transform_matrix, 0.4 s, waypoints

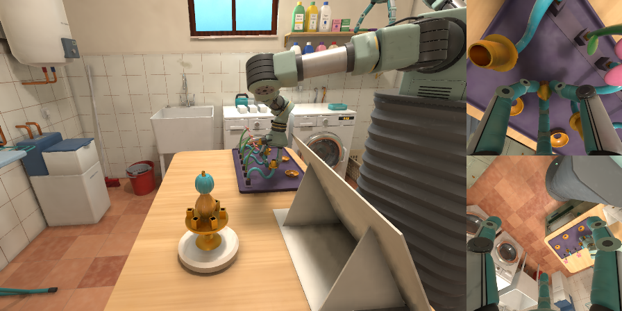R 362 -125 570, 0 0 -100, 0 100 0, 142, tips 0 -82 147, 71 41 147, -71 41 147. L 421 336 51, 0 16 -99, 66 74 12, 19, tips 0 17 145, 14 -9 145, -16 -10 145. Base. Camera -266 885 452, 82 -44 -38, -48 -88 -2
right matrix: -1.000 0.002 -0.003 0.362 0.002 1.000 0.001 -0.125 0.003 0.001 -1.000 0.570; gripper: 0.142; thumb: 0.000 -0.082 0.147; index: 0.071 0.041 0.147; middle: -0.071 0.041 0.147
left matrix: -0.752 0.659 0.000 0.421 0.651 0.742 0.160 0.336 0.105 0.120 -0.987 0.051; gripper: 0.019; thumb: 0.000 0.017 0.145; index: 0.014 -0.009 0.145; middle: -0.016 -0.010 0.145
base: 0.000 0.000 0.000

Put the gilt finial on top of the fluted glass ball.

right matrix: -1.000 0.002 -0.004 0.362 0.002 1.000 0.000 -0.126 0.004 0.000 -1.000 0.570
left matrix: -0.861 0.508 -0.023 0.389 0.494 0.846 0.200 0.310 0.122 0.161 -0.979 0.090; gripper: 0.004; thumb: 0.000 -0.005 0.133; index: -0.010 0.007 0.126; middle: 0.011 0.007 0.126
